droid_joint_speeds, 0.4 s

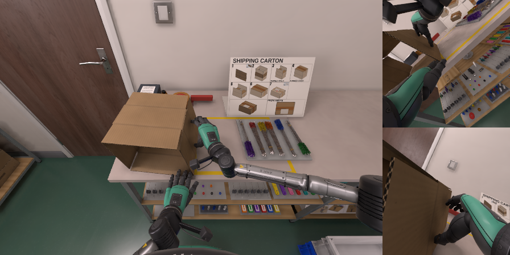R joints 45 38 -85 96 -49 -43 122, 532 -16 916, 61 38 -70, 72 10 68, 84, tips 15 -2 125, 21 98 125, 4 96 125, -13 96 122, -27 95 107. L joints -17 21 -45 115 -38 -51 55, 306 28 795, 22 -3 -97, -96 15 -22, 26, tips 55 -104 74, 27 -143 97, 6 -148 108, -18 -145 97, -40 -120 88. Torso joints 359. Base. Head 0 45. Camera 94 0 1417, 69 0 -73, 0 -100 0

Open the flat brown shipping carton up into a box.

[0.00, 0.00, 0.00, 0.00, 0.00, 0.00, 0.00, 0.13, 0.000, 0.000, 0.000, -0.001, -0.003, 0.000, 0.000, 0.000, 0.000, 0.000, 0.000, 0.000, 0.000, 0.000, 0.000, -0.04, 0.06, 0.03, 0.07, 0.02, 0.00, -0.01, 0.76, 0.000, 0.000, 0.000, -0.001, -0.003, -0.003, -0.004, -0.010, -0.009, 0.000, 0.000, 0.000, 0.000, 0.000, 0.000, 0.000, 0.000, 0.000, 0.000, 0.00, 0.00]
